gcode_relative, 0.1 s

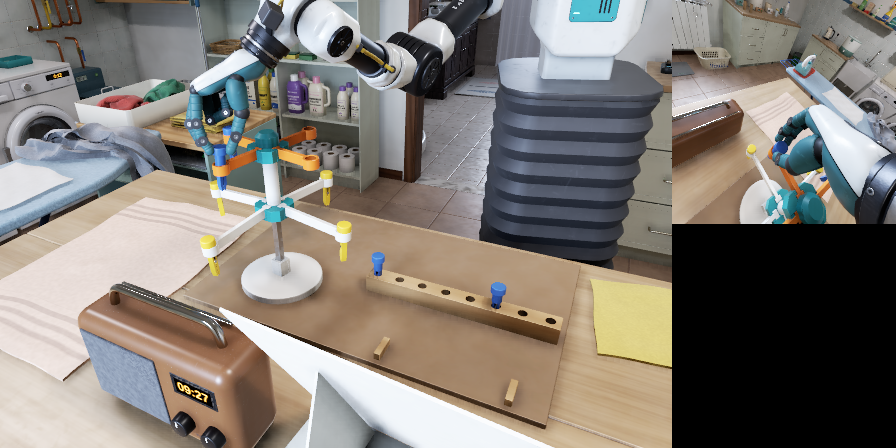R 601 -577 302, 25 -1 -97, 23 -97 7, 14, tips 15 31 125, 24 60 126, 6 62 125, -10 43 56, -22 42 51. Base. Camera 1229 -238 553, -84 -23 -49, -24 97 -4

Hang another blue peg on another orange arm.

G91 G1 X-0.6 Y0.0 Z-1.2 A0.2 B0.7 C0.0 S0.0
